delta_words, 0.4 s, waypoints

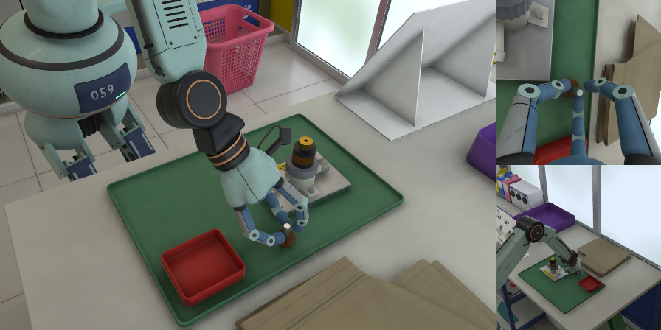R 76 496 394, 56 81 -18, 11 -29 -95, 23, tips 0 -21 145, 16 9 145, -16 9 144. Camera 531, 2 68 73, 100 -3 0

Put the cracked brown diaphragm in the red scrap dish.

R down 4 open 7t500499501i503502502m497501502
